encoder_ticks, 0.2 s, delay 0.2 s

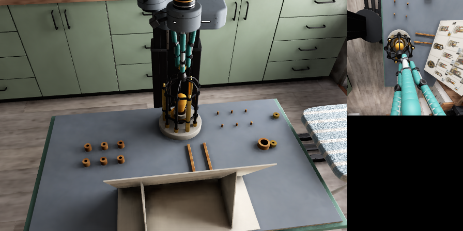R joints 42 -63 12 119 -15 56 -140, 455 -1 309, 1 1 -100, 57 82 1, 24. Torso joints 881. Base. Camera 1279 -61 863, -72 3 -69, 3 100 1
2530,1335,2187,3401,1881,2686,457,24,881,0,0,2048

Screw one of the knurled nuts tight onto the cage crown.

2640,1308,2223,3488,1915,2550,233,18,880,0,0,2048
